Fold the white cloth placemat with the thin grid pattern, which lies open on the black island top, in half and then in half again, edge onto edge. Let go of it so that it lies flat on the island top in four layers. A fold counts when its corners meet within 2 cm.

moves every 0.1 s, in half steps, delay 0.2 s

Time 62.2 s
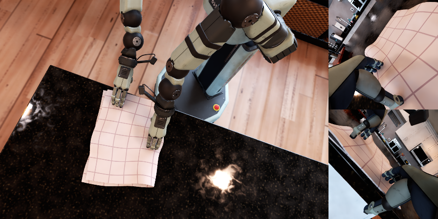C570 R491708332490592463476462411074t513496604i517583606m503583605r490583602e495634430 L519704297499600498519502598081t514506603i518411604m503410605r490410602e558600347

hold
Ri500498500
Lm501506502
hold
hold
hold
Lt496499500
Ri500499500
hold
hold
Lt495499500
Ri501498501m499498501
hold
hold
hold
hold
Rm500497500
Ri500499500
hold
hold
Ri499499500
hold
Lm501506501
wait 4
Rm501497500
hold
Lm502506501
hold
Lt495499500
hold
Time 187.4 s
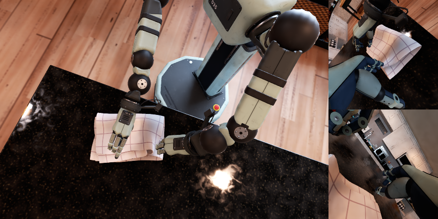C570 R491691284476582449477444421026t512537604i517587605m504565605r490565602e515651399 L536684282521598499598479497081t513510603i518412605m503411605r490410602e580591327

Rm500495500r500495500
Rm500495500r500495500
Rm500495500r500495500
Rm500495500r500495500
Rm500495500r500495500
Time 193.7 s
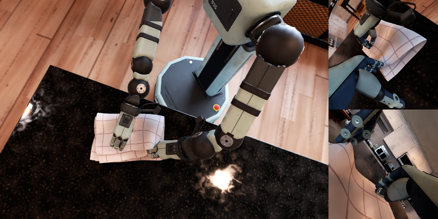C570 R491700284476582449477444421000t512535603i518544605m503541605r489543602e517656397 L531694280521598499598479497081t513510603i518412605m503411605r490410602e576597322

R502506503t500501500i500498499m501497500r500496500 L485518504
R502504503t502514493i499490495m501493497 L490516503i500498499
R502504503t504525486i498483491m501490495 L494516502i499497499m500498500
Rt505528482i498482489m501489493 L497516502i499495498
Rt505526483i498483490 L498514501m500496500
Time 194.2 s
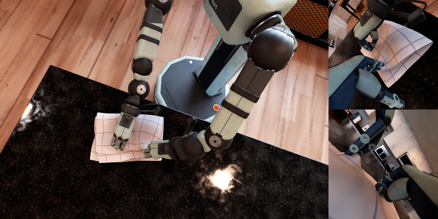C570 R491702284476582448477444421000t512538602i518542604m503540605r489539602e518658397 L526698281521598499598479497081t513510603i519415606m503413605r490410602e572601320

Rt505525484 Li498494498m500496500
Li498494498m500496500
L501506502500498497500
L501506502i498494498m501496500
Lm501496500
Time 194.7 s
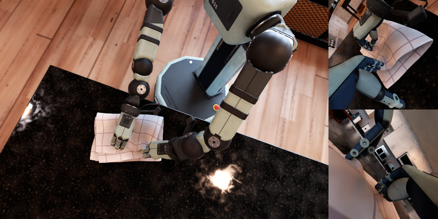C570 R491702285476582448477444421000t512541601i518540604m504540605r489539602e518658397 L526699281520598499598480497081t513510603i518412605m503411605r490410602e572602320

hold
Li498495498
hold
hold
hold
hold
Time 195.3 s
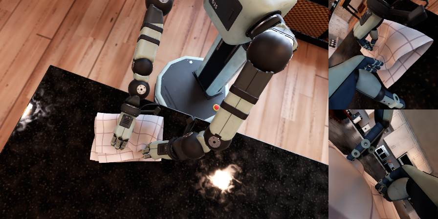C570 R491702284476582448477444421000t512541601i518540604m503540605r489539602e518658397 L526699280520598499598480498081t513511603i518411604m503410605r490410602e572602320

Li498496498
hold
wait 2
Lm502498500
L504504505i499499499m502499500
R501502504 L508502504i499499500
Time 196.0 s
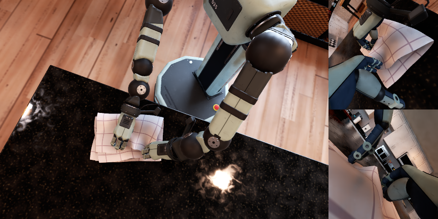C570 R491703284476582448477444421000t512541601i518540604m503540605r489539602e518658397 L526700280520598499598480498081t513511603i517408603m503409605r490410602e571602320

R500504503 L512500503i499500500m502500500
L517500502i500502500
L523502500i500503501m501502500
L527502499i501504501m501503500
L527500499i501504502
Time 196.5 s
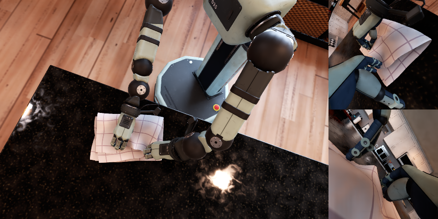C570 R491703284476582448477444421000t512541601i518540603m503540605r489539602e518658397 L528699280520598499598480498081t513511603i516408602m504407605r490410602e572601320

L524498499i501502501m499502500
L523498497
L522498498i500499500
L516498501i500499500
L508498501
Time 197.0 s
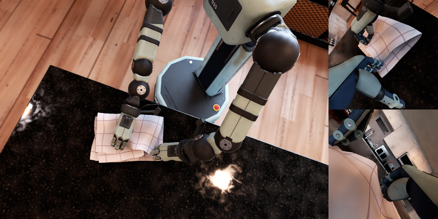C570 R491703284476582448477444421000t512541601i518540603m503540605r489539602e518658397 L535700279521598499598479498081t513510603i517412604m504410605r490410602e575600319

hold
hold
hold
hold
hold
L501500502
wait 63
Lt501493501
Lt503480502
Lt504469502
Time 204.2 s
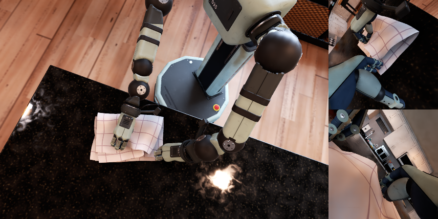C570 R491703284476582448477444421000t512541601i518540603m503540605r489539602e518658397 L536700279521598499598479498081t513510603i517411604m504410605r490410602e575600319

Lt503472501
Lt502477500
Lt501484499
hold
hold
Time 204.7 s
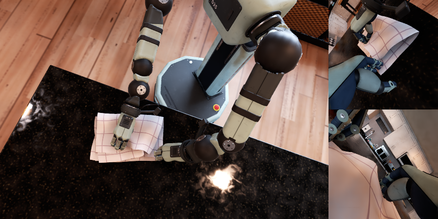C570 R491703284476582448477444421000t512541601i518540603m503540605r489539602e518658397 L536700279521598499598479498052t517475606i517411604m504410605r490410602e575600319

hold
L504484505
L505470506500500503500
L506466511500500510500
L504474515501500517500
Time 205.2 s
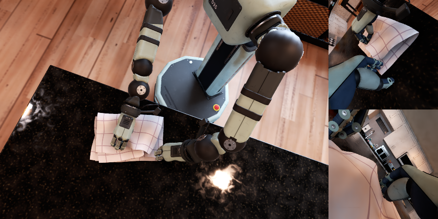C570 R491703284476582448477444421000t512541601i518540603m503540605r489539602e518658397 L536698279521598499598479498045t517468605i517411604m504410605r490410602e576599319

L501484517500500526500
L496490518500500530500e529498485
L496492521501500534500e530502480
L496494521501500534500e534506471
L498496520501500534500
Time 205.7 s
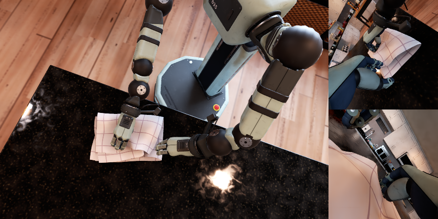C570 R491703284476582448477444421000t512541601i518540603m503540605r489539602e518658397 L536693283501600500600499498045t517467605i517411604m504410605r490410602e583595319

L499500521501500534500
L500504523501500534500
L498510524501500534500
L497514522500500533500
L499516521500500533500
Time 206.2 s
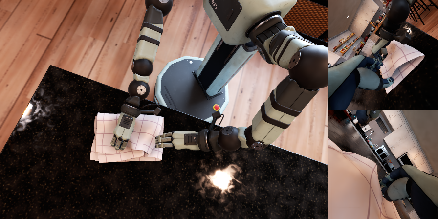C570 R491703284476582448477444421000t512541601i518540603m503540605r489539602e518658397 L534693288470595501595530498045t517467605i517411604m504410605r490410602e593598311

L500516523501500534500
L500516523502500532500
L501510514500500520500
hold
hold
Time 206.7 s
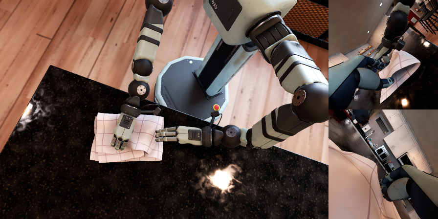C570 R491703284476582448477444421000t512541601i518540603m503540605r489539602e518658397 L532697294444583501583556498045t517467605i517411604m504410605r490410602e602612297

L485510504500500500500
Rt506524485 L468520505
L459520506
L455512507
L454506506
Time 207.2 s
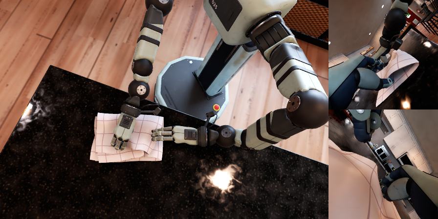C570 R491703284476582448477444421000t512542601i518540603m503540605r489539602e518658397 L528700294443582501582557498045t517467605i517411604m504410605r490410602e601617295

Rt506524484 L454502500
L463498488
L473496475
L481494466
L486492463
